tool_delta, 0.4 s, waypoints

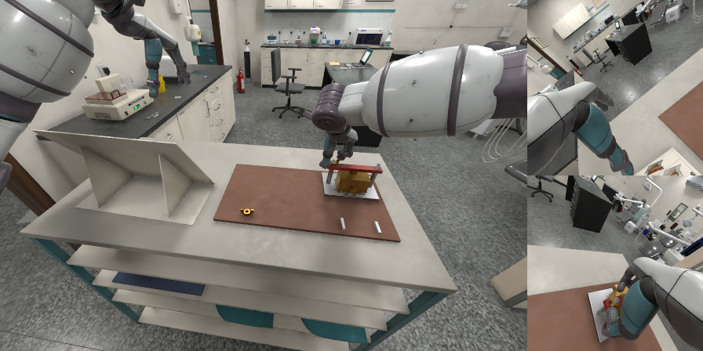R 240 395 555, 0 100 0, 78 0 62, 24, tips 28 28 134, 25 90 135, 9 54 93. L -268 158 617, 0 100 0, -29 0 -96, 119, tips 21 14 152, 30 -130 154, 6 -130 154. Camera 507, 0 63 78, 100 0 0

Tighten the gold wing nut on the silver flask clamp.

R507476474500501482476t498523492i503479493m500499496 L500499501500500500500
